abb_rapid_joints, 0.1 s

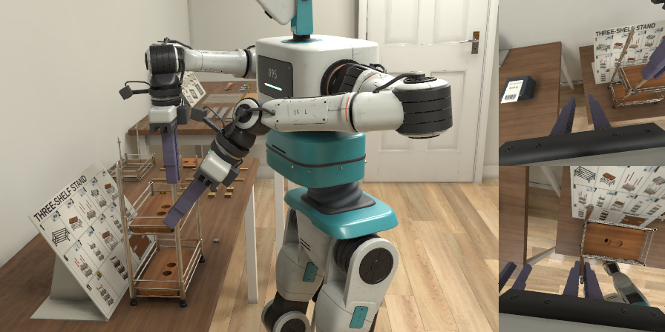R joints 98 -1 -86 78 -82 96 -73, 429 71 330, -1 0 -100, -47 -88 0, 11. L joints 115 77 -119 132 68 -48 37, 472 233 304, 57 -29 -77, -46 -89 0, 32. Torso joints 386. Base. Camera 690 1231 729, -34 -89 -31, -93 37 -4
T_ROB_R: MoveAbsJ [98.2,-0.6,-85.7,78.2,-82.5,96.0,-72.6], vmax, fine, tool0;
T_ROB_R: g_MoveTo 10.7;
T_ROB_L: MoveAbsJ [115.0,76.7,-119.0,132.5,68.0,-48.4,37.2], vmax, fine, tool0;
T_ROB_L: g_MoveTo 32.4;
Set_torso [386.1];
Set_base [0.0,0.0,0.0];

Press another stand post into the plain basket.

T_ROB_R: MoveAbsJ [97.9,-0.3,-85.9,78.5,-82.8,95.5,-72.5], vmax, fine, tool0;
T_ROB_R: g_MoveTo 0.0;
T_ROB_L: MoveAbsJ [115.0,76.8,-119.0,132.5,68.0,-48.3,37.1], vmax, fine, tool0;
Set_base [-0.1,0.0,0.0];
